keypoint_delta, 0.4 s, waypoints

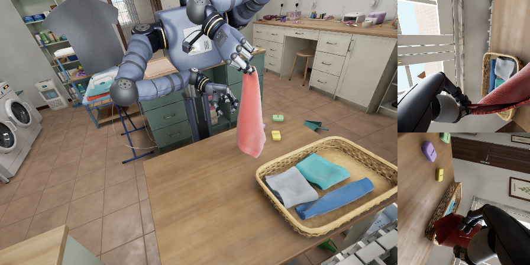R 51 397 656, 9 49 -87, 99 0 10, 29, tips 15 25 124, 24 69 125, 6 69 125, -10 40 66, -22 39 60. L 118 200 547, 71 70 8, 3 -14 99, 0, tips 13 -38 125, 20 -50 125, 8 -51 126, -10 -43 56, -22 -42 51. Base. Camera 584, -9 59 80, 99 15 0

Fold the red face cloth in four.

R500500500504500500496500500t500501500i500499500m500499500r500500500l500500500 L517490484462521534471523526t505469487i499514494m497514492r500500500l501501501 B500500500
